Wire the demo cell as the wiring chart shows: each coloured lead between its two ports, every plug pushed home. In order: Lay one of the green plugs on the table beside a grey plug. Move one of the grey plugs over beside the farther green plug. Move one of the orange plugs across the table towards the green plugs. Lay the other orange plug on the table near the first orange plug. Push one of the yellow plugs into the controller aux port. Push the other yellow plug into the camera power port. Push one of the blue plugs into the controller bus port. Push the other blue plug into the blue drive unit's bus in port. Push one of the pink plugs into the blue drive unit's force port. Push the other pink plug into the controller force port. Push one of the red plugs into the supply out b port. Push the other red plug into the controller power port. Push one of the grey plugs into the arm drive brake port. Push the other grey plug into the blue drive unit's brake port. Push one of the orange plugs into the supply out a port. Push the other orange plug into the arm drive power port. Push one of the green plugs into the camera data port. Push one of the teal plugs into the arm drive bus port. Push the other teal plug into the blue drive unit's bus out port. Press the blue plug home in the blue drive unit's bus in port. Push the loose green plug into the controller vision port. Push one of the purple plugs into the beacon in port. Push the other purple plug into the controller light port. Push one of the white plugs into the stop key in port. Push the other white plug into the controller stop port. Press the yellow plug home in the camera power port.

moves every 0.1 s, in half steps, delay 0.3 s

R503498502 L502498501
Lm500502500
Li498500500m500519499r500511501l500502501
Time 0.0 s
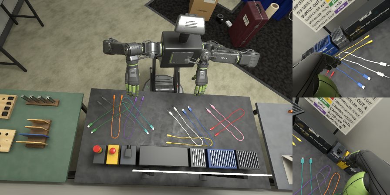C566 R494716364501600501505501400096t515488623i521606624m504606625r487607622l472604602e453714432 L594744381501600500494500600096t515512623i521394624m504394625r487393622l472396602e669700408

Li496500500m500544485r500542494l502524507
Li495500500m501555462r502564467l506554496
Lm502542456r503551448l507561468
Li498500500m502518469r502524456l505539455
Lm501504487r501504479l501511465
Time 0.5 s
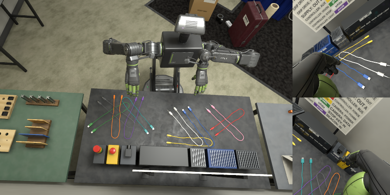C566 R495716364501600501505501400096t515488623i521606624m504606625r487607622l472604602e453714432 L594744380501600500494500600086t515512623i518395624m504427618r487422620l473410608e669700408

Lm501501494l500499483
Lm500500495r500500498
Rm500498500 Lr500499496l501500497
Ri498500500m500481499r500489501l500498501 Lr500499496
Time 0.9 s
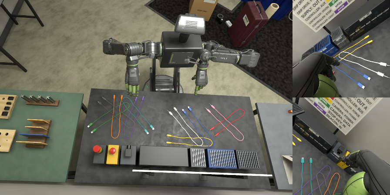C566 R495716364501600501505501400096t515488623i521606624m504606625r487607622l472604602e453714432 L594744380501600500494500600072t515512623i516395624m506456579r490461571l478461564e669700408

Ri496500500m500456485r500458494l502476507 Lr500500498
Ri495500500m502445462r502437467l506446496 Lr500500499
Rm502458456r503449447l507439468
Ri498500500m502482469r502476456l505461455
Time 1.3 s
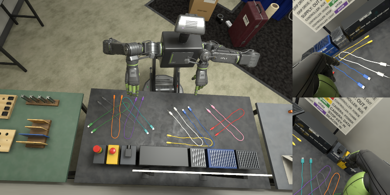C566 R495716364501600501505501400096t515488623i520606624m504594625r487600622l472602603e453714432 L594744380501600500494500600072t515512623i516395624m506456574r490460567l479461560e669700408

Rr501496479l501489465
Rm500499494l500501483
Rt500501500i500499500m500500495r500501495 Lt500499500i500501500
R501510508t500511501i500489501r500501496l501500497 L503510510t500488501i500511501
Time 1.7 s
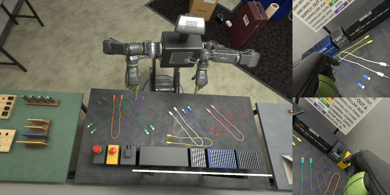C566 R495716364501600501505501400071t515488623i516604624m506544580r490540572l479538570e453714432 L594744380501600500494500600072t515512623i516395624m506456574r490460566l479461560e669700408

R502528517t500514501i500488501 L504530518i500512501
R502528517t500514499i499485495 L504530518t500487499i500515495
R503512510t500511493i500486488 L503514510t500489494i500514488
Rt500513485i500486483 Lt500487486i500514483
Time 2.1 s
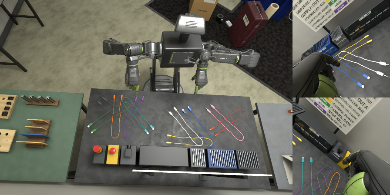C566 R494718365501600501505501400062t515494624i516598625m506544575r490540567l479539560e453715433 L594745381501600500494500600062t515506624i516402625m506456574r490460566l479461560e669700408

Rt500511485i501490488 Lt501488485i501511488
Rt501511489i501490494 Lt501489488i501510494
Rt502513495i502490499 Lt501488494i501510499
Rt502515498i502488500 Lt501485498i501512500
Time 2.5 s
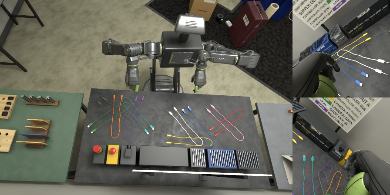C566 R495721366501600501505501400034t516512614i516578611m506544574r490540567l479539560e451718434 L594749383501600500494500600035t515489615i516421611m506456574r490460566l479461560e669702407

R502496504t501510499i501492500 L502496504t501489499i501510500
Ri500495500 Lt501494500i501505500
Ri500497500 Li500503500
Rt499497500i500497499l500500499 Lt500503500i501503499l500500499
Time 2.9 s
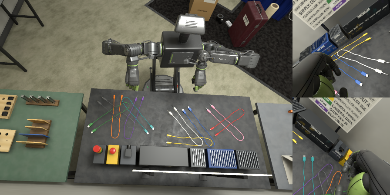C566 R495721366501600501505501400012t517527607i518566608m506544574r490540567l479539560e451718434 L594749383501600500494500600013t517473607i517434608m506456574r490460566l479461560e669702407

Rt500502498i502490496m500500498r500500497l500500498 Lt500498497i502509496m500500498r500500498l500500498
Rt500502500i500499500m501500500r500500499l500500499 Lt500497500i500501500m500500501r500500499l500500499
R503496502t501507498i501495498m500500499r500500499l500500499 Lt500494498i500504498m500500499r500500499
R503486502t500502501i499504502m500500501r500500501l500500501e499488502 L502488501t500498501i499496502m500500501r500500501l500500501e500488500
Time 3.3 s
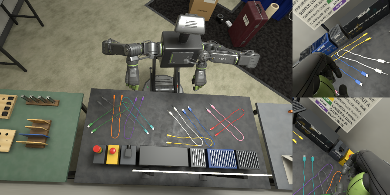C566 R495721366501600501505501400008t517529606i518562608m506544574r490540566l479539560e451718434 L594748383501600500494500600008t518471606i518439608m506456574r490460566l479461559e669701408

R503470502r500500501e499472502 L503470502t500500501e500472500
R503456502m500500501e500458500 L503456502e502458501
R503448502e501452498 L502448501e500454503
R502446501e501454498 L502448501e499454502
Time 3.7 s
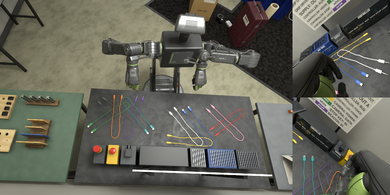C566 R495719366501600501505501400002t517534606i519559607m506544573r490540565l479539559e451717434 L594746383501600500494500600002t518466605i519442607m506456574r490460566l479461559e669701408

R502450501e501456498 L503452502e499456502
R502454501e500458500 L503456502e500458500
R503462502e498462503 L502464501e500460497
R503478502e495474504 L502478501e499470494
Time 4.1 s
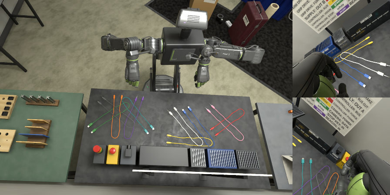C566 R495708366501600501505501400004t517533606i518561608m506544574r490540566l479539559e452707434 L594736383501600500494500600004t518467607i518440608m506456574r490460566l479461559e669691408

hold
hold
hold
hold
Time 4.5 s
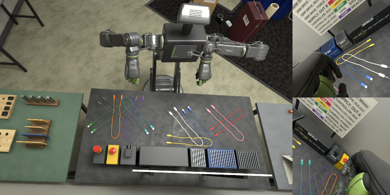C566 R495702366500600501505501400004t517533606i518561608m506544574r490540566l479539559e451699434 L594729383501600500494500600004t518467607i518440608m506456574r490460566l479461559e669683408

hold
hold
R506498502
R509500502501500496500
R514502501501498493500
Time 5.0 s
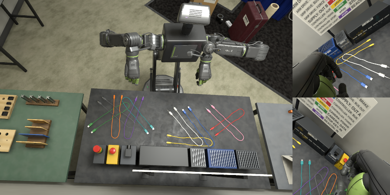C566 R495702366501600501505501400004t517533606i518561608m506544574r490540566l479539559e451699434 L594730383501600500494500600004t518467607i518440608m506456574r490460566l479461559e669683408

R519504502503498490500
R524506501503498487500
R528508499504498482500
R534508501506498479500e499516489
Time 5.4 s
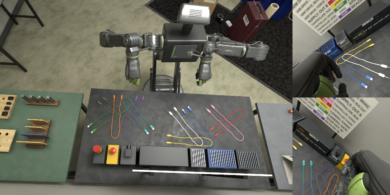C566 R496703366503600501506501400004t517533606i518561608m506544574r490540566l479539559e451699434 L594730383501600500494500600004t518467607i518440608m506456574r490460566l479461559e669683408

R538510504507498478500e498518486
R540510504508498476500e499516489
R545508504509498472500e497518490
R548506507512500469500e497520490
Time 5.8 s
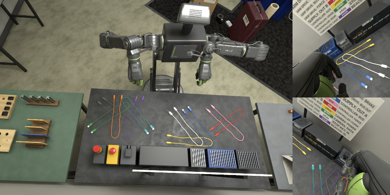C566 R502705366516599504507503400004t517533606i518561608m506544574r490540566l479539559e451701433 L594730383501600500494500600004t518467607i518440608m506456574r490460566l479461559e669683408

R549504508514500465500e496520492
R550504511517500462500e496524492
R550500514519502459500e495528494
R550496514523502457500e495524496
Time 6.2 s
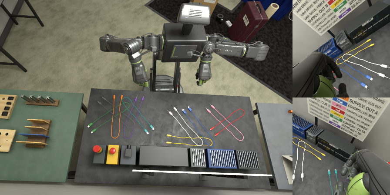C566 R512707367536593512509509401004t517533606i518561608m506544574r490540566l479539559e451705430 L594730383501600500494500600004t518467607i518440608m506456574r490460566l479461559e669683408

R549490515526504454500e496526495
R546486516530504452500e495530496
R541482516532506452500e496532495
R536476515535508451500e496530499
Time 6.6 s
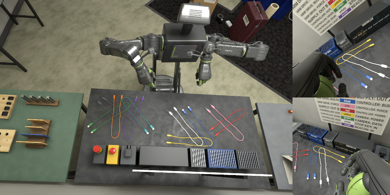C566 R524707369561576523513520403004t517533606i518561608m506544574r490540566l479539559e450710429 L594730383501600500494500600004t518467607i518440608m506456574r490460566l479461559e669683408

R531472512539508449500e495528504
R525466510543508448500e496530502
R519462508546508447500e495528506
R516460502548506448500e495526506
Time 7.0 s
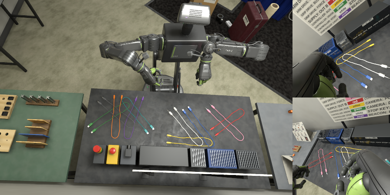C566 R534702372584542534518537409004t517533606i518561608m506544574r490540566l479539559e449716428 L594730383501600500494500600004t518467607i518440608m506456574r490460566l479461559e669683408

R516458499549506447500e496530502
R515458494550506445500e496530502
R511460486553504445500e500528500 Le500500500
R504464478556504445500e502530501
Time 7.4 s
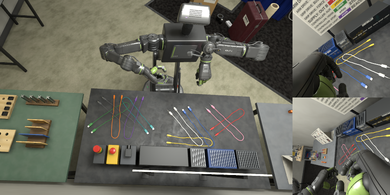C566 R538693373594494534532556424004t517533606i518561608m506544574r490540566l479539559e448722429 L594730383501600500494500600004t518467607i518440608m506456574r490460566l479461559e669683408

R495472471559504444500e502532501
R485480463561506444500e499532507
R479492456565506446500e499532507
R472504451569506447500e500532510
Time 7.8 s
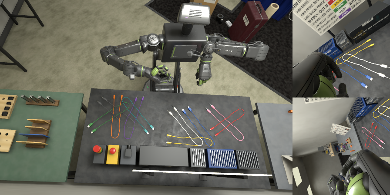C566 R540683370584451521552564443004t517533606i518561608m506544574r490540566l479539559e448729429 L594730383501600500494500600004t518467607i518440608m506456574r490460566l479461559e669683408

R468518447572506447500e501534508
R465534445572508450500e499532514
R462552445574508451500
R461564449574510451500
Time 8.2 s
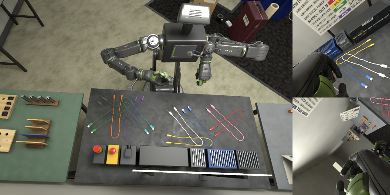C566 R533680357552417480578556474004t517533606i518561608m506544574r490540566l479539559e448735430 L594730383501600500494500600004t518467607i518440608m506456574r490460566l479461559e669683408

R463582453575510452500
R465596463576510455500
R468606473576510458500
R471612485576512458500
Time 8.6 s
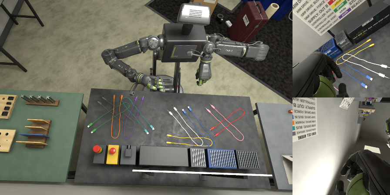C566 R523692343518428433595531492004t517533606i518561608m506544574r490540566l479539559e448742434 L594730383501600500494500600004t518467607i518440608m506456574r490460566l479461559e669683408

R472614496575514459500e499520527
R469608507573514455500e499518530
R463590515571516451500e497508530
R454570520566522448500e497504530
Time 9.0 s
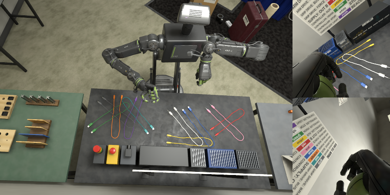C566 R515713336497468405600505495004t517533606i518561608m506544574r490540566l479539559e447746440 L594730383501600500494500600004t518467607i518440608m506456574r490460566l479461559e669683408

R453552524560524445500e498504529
R458542528556526445500e496498528
R465536531553526448500e495494526
R470532535551526451500e496490522
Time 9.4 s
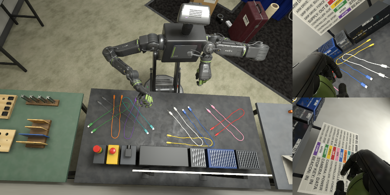C566 R506740338483531407593473474004t517533606i518561608m506544574r490540566l479539559e447749446 L594730383501600500494500600004t518467607i518440608m506456574r490460566l479461559e669683408

R473526538547526453500e496490525
R479522540544526456500e497488520
R484518541541524461500e497488520
R489516540539524462500e496484518
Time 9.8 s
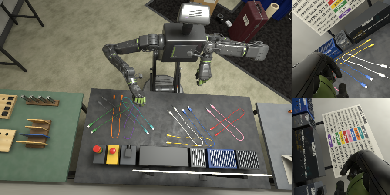C566 R497750346488571431569456443004t517533606i518561608m506544574r490540566l479539559e446748452 L594730383501600500494500600004t518467607i518440608m506456574r490460566l479461559e669683408

R492510539537524465500e496486518
R493508538535522469500e498488516
R496506538532520472500e498488516
R499502534530520475500e497488513
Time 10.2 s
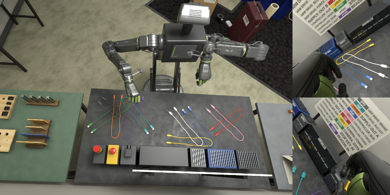C566 R494756355503590457542460419004t517533606i518561608m506544574r490540566l479539559e445746457 L594730383501600500494500600004t518467607i518440608m506456574r490460566l479461559e669683408

R500500533527518478500e498488509
R499500530526516480500e498488509
R502500527524514483500e499488504
R502496524519512485500e498490509
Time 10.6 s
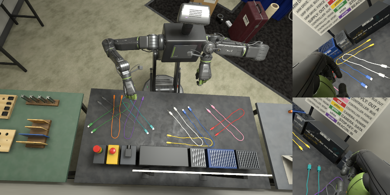C566 R493758364519596478520475405004t517533606i518561608m506544574r490540566l479539559e445744460 L594730383501600500494500600004t518467607i518440608m506456574r490460566l479461559e669683408

R501496521517510488500e499492504
R501498518515510491500e499494504
R503496515512508491500e499494504
R503496512509506495500e500494500
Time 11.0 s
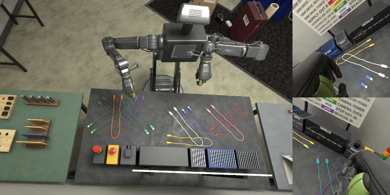C566 R494758370531595492507489401004t517533606i518561608m506544574r490540566l479539559e445741462 L594730383501600500494500600004t518467607i518440608m506456574r490460566l479461559e669683408

R501498508505504496500e500496503
R504498505504502498500
hold
R502496501
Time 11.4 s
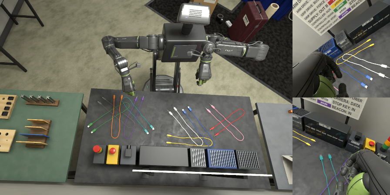C566 R494757374536593498500498400004t517533606i518561608m506544574r490540566l479539559e445740463 L594730383501600500494500600004t518467607i518440608m506456574r490460566l479461559e669683408

hold
hold
L493518487499490504500
L483538469499480507500
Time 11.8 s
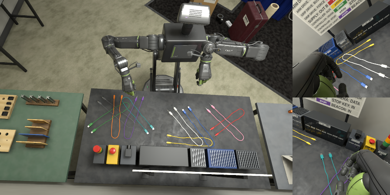C566 R494757375537593500499500400004t517533606i518561608m506544574r490540566l479539559e444740463 L594730383501600500494500600004t518467607i518440608m506456574r490460566l479461559e669683408

L474556452498474509500
L468566440497468513500
L463576433496462515500
L461580429493460515500
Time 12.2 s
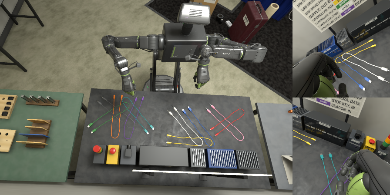C566 R494757375537593500499500400004t517533606i518561608m506544574r490540566l479539559e444740463 L592735379497600500485500599004t518467607i518439608m506456574r490460566l479461559e667684405

L460584428492458514500e429542455
L460584428492458514500e425546459
L458584427489456514500
L458584427489456514500
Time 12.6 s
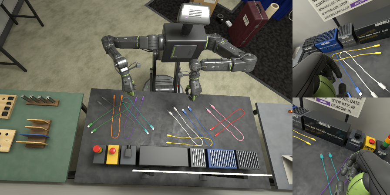C566 R494757374537593500499500400004t517533606i518561608m506544574r490540566l479539559e444740463 L583752363488599495458500591004t518467607i518439608m506456574r490460566l479461559e655692395

L458584430487458513500
L460580431487460513500
L462574435487462510500e430600486
L465568440488464509500e432616493
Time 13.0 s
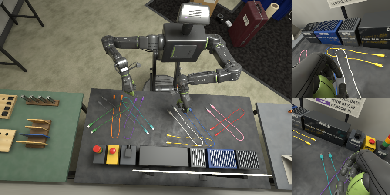C566 R494757374537593500499500400004t517533606i518561608m506544574r490540566l479539559e444740463 L573771347482597483431500573004t518467607i518439608m506456574r490460566l479461559e639703387

L474558452489470507500e439602503
L481544462492476504500e446578511
L492524481495486504500e468546508
hold
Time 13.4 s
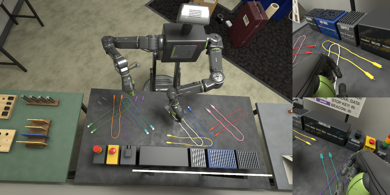C566 R494757374537593500499500400004t517533606i518561608m506544574r490540566l479539559e444740463 L565787332482594471414500552004t518467607i518439608m506456574r490460566l479461559e623724383

L503494502497500500500
hold
L502498501
B500497498
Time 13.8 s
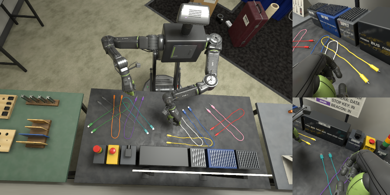C566 R494757374537593500499500400004t517533606i518561608m506544574r490540566l479539559e444740463 L563791328483593466410500544004t518467607i518439608m506456574r490460566l479461559e617734385

B501490495
B502483492
B502477488
B502471485
